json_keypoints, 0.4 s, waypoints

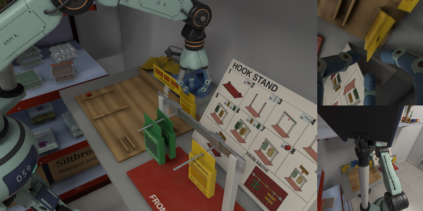R 525 349 159, 0 -1 -100, 70 72 0, 34, tips 0 -25 146, 22 13 146, -22 12 147. Base. Camera 641 -471 672, -23 78 -58, 97 25 -4
{"arm": {"points": [525.2, 350.2, 279.3, 506.3, 330.1, 159.4, 544.2, 368.9, 159.2], "thumb": [0.0, -25.0, 146.4], "index": [21.7, 12.8, 146.4], "middle": [-21.9, 12.2, 146.6]}, "base": [0.0, 0.0, 0.000]}

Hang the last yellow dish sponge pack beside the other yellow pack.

{"arm": {"points": [526.0, 351.0, 251.7, 507.1, 330.9, 131.8, 545.0, 369.8, 131.6], "index": [21.8, 12.8, 146.4], "middle": [-22.1, 12.2, 146.5]}}
